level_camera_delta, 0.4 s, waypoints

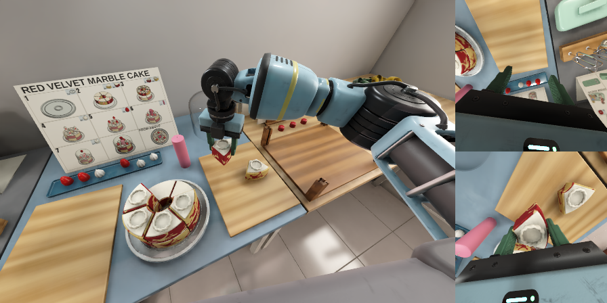R -16 338 336, -1 100 0, 96 1 -30, 59. L -496 233 137, 0 100 0, -99 0 13, 75. Base. Camera 460, 0 72 69, 100 0 0

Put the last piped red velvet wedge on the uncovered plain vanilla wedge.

R435479442500420500495 L501500500500500500500 B500500500
